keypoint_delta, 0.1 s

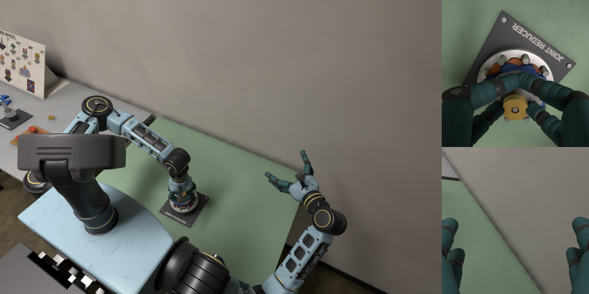R 236 683 524, -30 20 93, 83 -42 35, 112, tips 19 -66 131, 19 66 131, -19 66 131, -19 -66 131. L -121 900 542, 1 100 0, -100 1 -9, 0, tips 19 7 126, 19 -2 124, -19 -18 131, -19 18 131. Base. Camera 997, 2 75 67, 100 -3 0

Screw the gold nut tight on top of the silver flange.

R500500500500500501500500501t500500500i500500500m500500500r500500500 L494499501498501506497501492t500484490i500523482m500542471r500458471 B500500500
